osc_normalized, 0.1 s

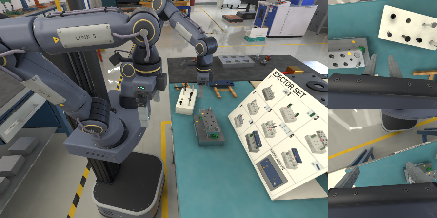R 302 -242 281, 0 0 -100, 0 100 0, 110. L 439 105 133, 0 -1 -100, -8 100 -1, 26. Base. Camera 433 -616 589, -19 76 -62, 97 22 -2

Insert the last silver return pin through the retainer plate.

[0.000, 0.003, 0.001, 0.000, 0.000, 0.000, -1.00, -0.039, 0.142, 0.008, 0.005, 0.004, -0.085, 0.43, 0.000, 0.000, 0.000]
